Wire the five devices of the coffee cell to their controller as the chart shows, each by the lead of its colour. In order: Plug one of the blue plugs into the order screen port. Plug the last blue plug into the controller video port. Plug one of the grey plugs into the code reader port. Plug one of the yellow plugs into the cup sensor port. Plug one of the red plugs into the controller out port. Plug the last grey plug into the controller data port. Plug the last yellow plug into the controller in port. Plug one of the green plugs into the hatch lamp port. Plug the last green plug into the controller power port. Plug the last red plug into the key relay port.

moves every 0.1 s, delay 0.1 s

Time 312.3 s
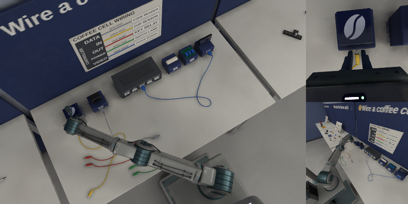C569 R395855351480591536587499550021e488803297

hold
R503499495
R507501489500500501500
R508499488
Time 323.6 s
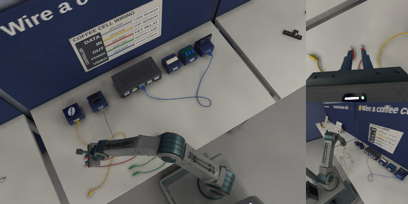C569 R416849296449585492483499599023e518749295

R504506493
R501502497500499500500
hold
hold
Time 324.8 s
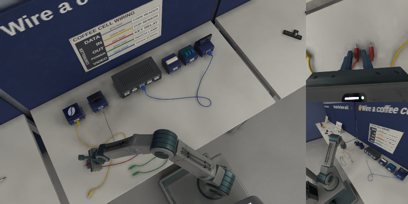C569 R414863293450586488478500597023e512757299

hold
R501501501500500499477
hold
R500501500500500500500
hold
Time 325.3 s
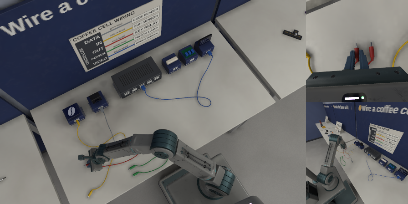C569 R414863293450586488478500597010e512757299

hold
hold
R502489502500501500500
R505477505500503500500
R512467513500507500500
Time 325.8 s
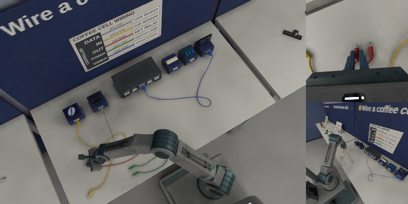C569 R415859294450586489480500598010e514754298

R519466520500510500500
R527470530500513500500
R535478538500515500500
R539487542500515499500
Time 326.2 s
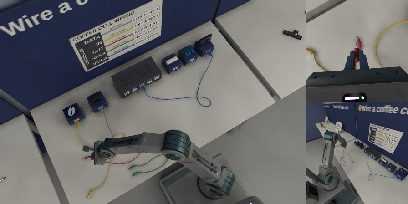C569 R428846308448586500500500600010e525743295

R540493543500515499500
R540497543500515500500
R541500543500515500500
R541501543500515499500
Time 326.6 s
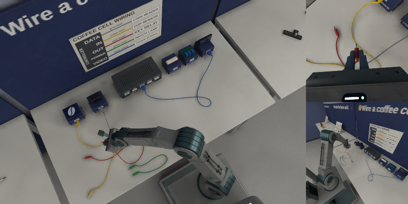C569 R445845325450586511521500598010e536737296

R541501543500516499500
R541501543500516500500
R542501543500515500500
R542501543500515500500
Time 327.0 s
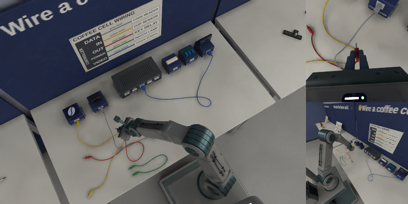C569 R460846341453586520540500592010e543734298

R542501543500515500500
R541501544500515500500
R542501543500515499500
R542500543500515499500
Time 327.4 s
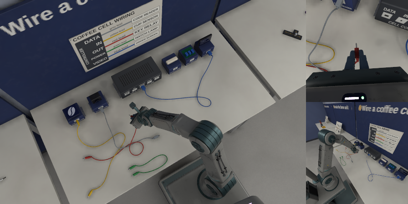C569 R478846359459586530559501581010e549733301

R541501543500515500500
R541502544500516500500
R539504545500516500500
R535506547500515500500
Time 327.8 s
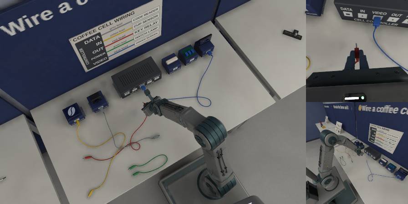C569 R497847379467586539577501563010e552733305

R529510549500514500500
R517513544500512499500
R506514536501509499500
R497513525501505500500
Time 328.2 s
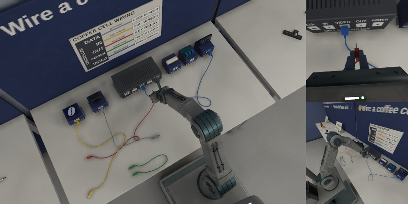C569 R503852395474586543586500551010e548739314

R495510516
R496505508
hold
hold
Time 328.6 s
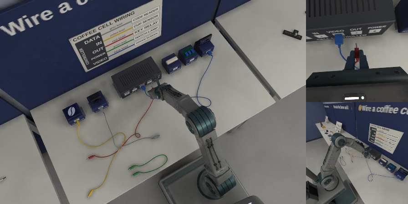C569 R502854399474586544587500550010e546742318

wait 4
R498500505
R496501511501501500500
R495501513
R495500510
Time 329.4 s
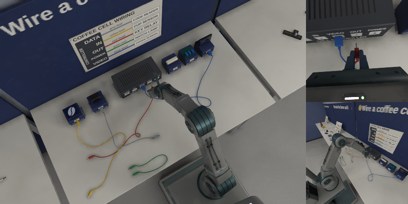C569 R501855402475586544587500549010e545744319

R497499507
R497500506
R497500505
R496500506
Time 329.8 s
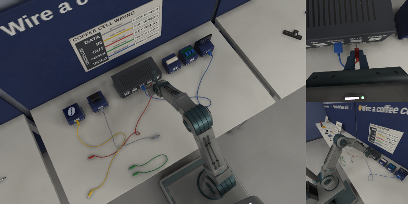C569 R499855405475586545587500549010e543745321

R495499508501500500500
R494500510502500501500
R494500510503499502500
R494499509503499502500
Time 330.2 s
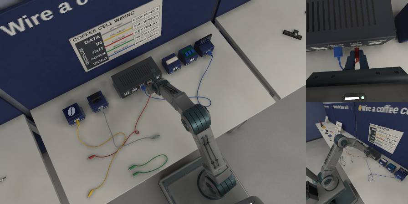C569 R498855408475585545587500549010e543747322

R493499510
R493499511
hold
hold
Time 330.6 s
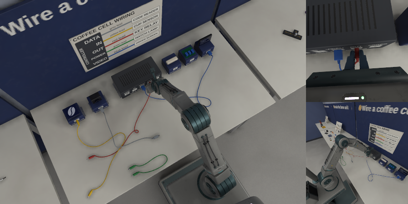C569 R497855409474585546587500550010e542748323

hold
R497499504501500500500
R498499502500500500500
R499499500500500500500
R500499498500500500500
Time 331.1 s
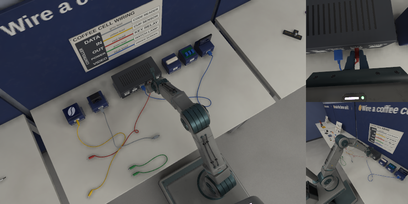C569 R497855409475586545587500549010e542747322

hold
hold
R500499498500500500513
hold
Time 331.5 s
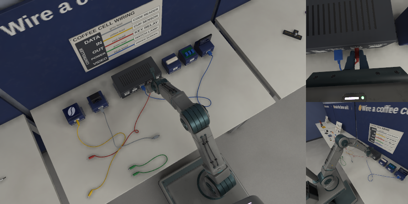C569 R497855409475586545587499549018e541747322

hold
R501500500
hold
hold
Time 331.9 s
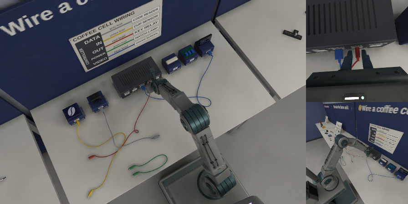C569 R497855408475586545587499549023e542747322

hold
R503492493
R507484484499501501500
R509480472498507503500
R508482464497515504497
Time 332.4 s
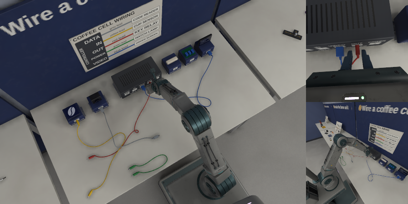C569 R499850404475586545588501548023e544742316

R505486457496523506500
R505489453495528508500e480487445
R505492452495530510500e481490445
R504494452496531510500e486492446
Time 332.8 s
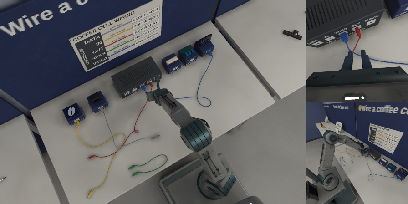C569 R502844383483586548598514511020e538736294

R503496452498530510500e488495448
R503498452499529509500e488498447
R502498453500529509500e488501445
R503498453501529510500
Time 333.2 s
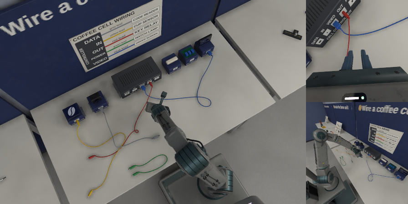C569 R503843366490585551593526474020e533734273

R503499453502529510500
R503500452503530509500
R503503451504530508500
R503505451506530508500
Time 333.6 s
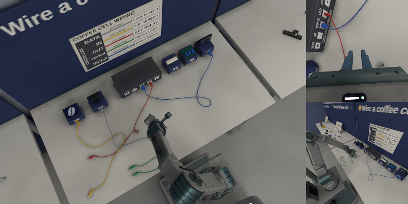C569 R504843346502583556570539440020e527742244

R503507458506526507500
R503510465505522505500
R503511475503515503500
R502511482502508502500e498518480
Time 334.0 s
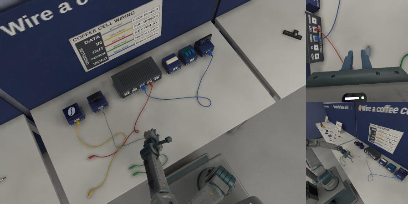C569 R505846330515579560541550424020e523758220

R501507491501504501500e500507492
hold
hold
hold
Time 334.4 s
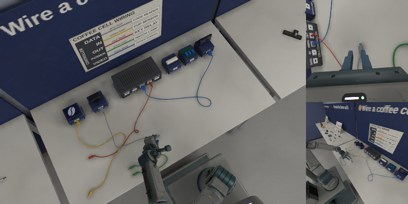C569 R505848326517578560536552423020e523760218

R503516506500499499500
R505531510499498499500
R504530509
R502518503
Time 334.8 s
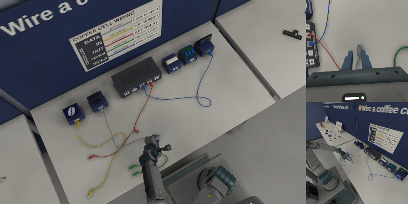C569 R507857329517578560538551423020e517762224

R500511499
R500508500
R500505500
R500503500
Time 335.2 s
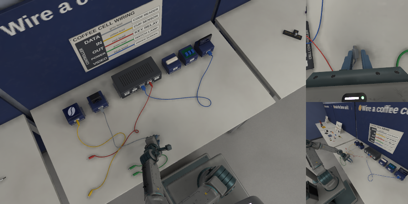C569 R507860329517578560538551423021e515763224

R499502502
R498502504
R498502506
R498503506
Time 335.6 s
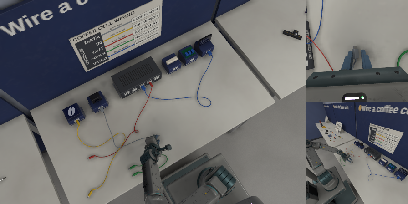C569 R506860330516578561538552423021e514763225

R498504505
R499504504499500499495
hold
R501503499
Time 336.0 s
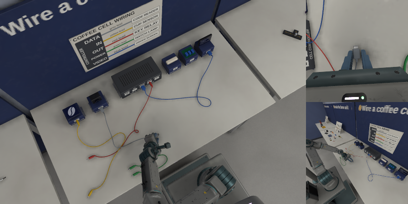C569 R505861332517578560538551423018e513763227

hold
hold
R500501501493501497500
R499500503486501494500
R498499504483500492500
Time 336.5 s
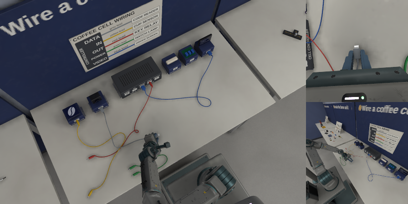C569 R505861332520581555539545420018e512760233

R499499504483499492500
R499500502483500491500
R499500503483500491500
R499500503483500492500
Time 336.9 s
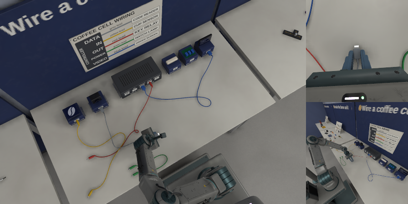C569 R505861333530589534543519412018e509756247

R499501502484500493500
R500504501490500495500
R500506500
R500506500
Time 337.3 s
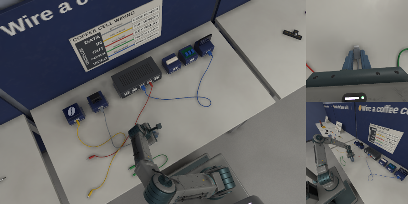C569 R504862334538591518544499410018e506757256

R500507500
hold
hold
R501502500500500500491
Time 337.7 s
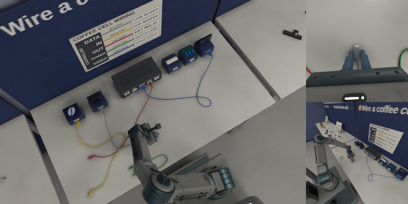C569 R504863334538591518544499410018e506758256

R501502500500500500491
R501502500500500500491
hold
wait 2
R500491502500497500500
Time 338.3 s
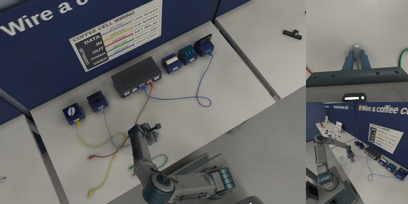C569 R504863334538591518545499411017e506758256

R498480505500492500500
R494472510500484500500
R489471515501476500500
R484474522501470500500
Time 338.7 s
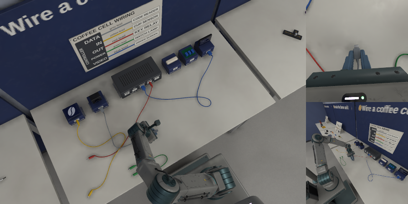C569 R502853338533591526563499422017e512751256

R479479528500467500500
R476486533500466500500
R474492534501467500500
R474497534501467500500
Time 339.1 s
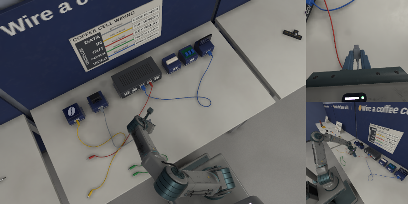C569 R492847351518591538592499460017e518745264

R473501534501466500500
R473503534500466501500
R474505533500466501500
R475507533501466501500
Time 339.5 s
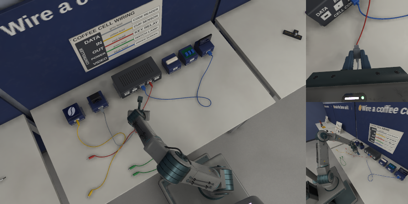C569 R481848365498591542600499508017e521743280

R475509532501467501500
R478510528500472501500
R483512524500479501500
R487512518500488501500
